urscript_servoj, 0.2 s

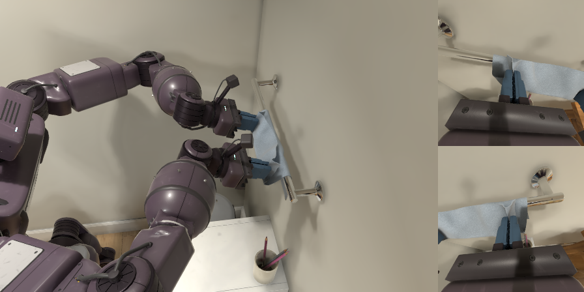R joints 128 59 -94 110 -145 70 -82, 783 -74 502, 92 1 -38, 1 -100 -1, 2. L joints 97 51 -52 109 -157 86 71, 786 84 509, 93 1 -37, 1 -100 0, 2. Torso joints 138. Camera 601 -604 1173, 10 68 -73, 99 -14 1
servoj([2.2417, 1.0231, -1.6477, 1.9164, -2.5228, 1.2258, -1.4366]) # right
rq_move(249) # right
servoj([1.7004, 0.8958, -0.9102, 1.9033, -2.7322, 1.4927, 1.2450]) # left
rq_move(249) # left
set_torso([0.138])

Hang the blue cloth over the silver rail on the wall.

servoj([2.2577, 1.0318, -1.6382, 1.9184, -2.4987, 1.2284, -1.4546]) # right
rq_move(244) # right
servoj([1.7178, 0.8978, -0.9040, 1.9006, -2.7163, 1.5042, 1.2289]) # left
rq_move(244) # left
